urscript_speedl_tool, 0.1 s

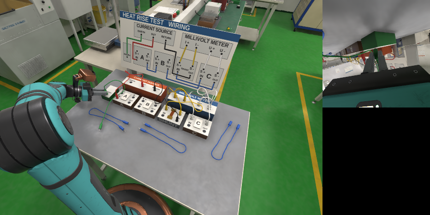R -319 626 647, 84 39 39, -42 0 91, 12. Camera 1484, 1 76 65, 100 -2 0

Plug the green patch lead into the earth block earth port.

speedl(in_tool([0.004, -0.001, 0.000, 0.00, 0.00, 0.00]), a=5)
rq_move(254)
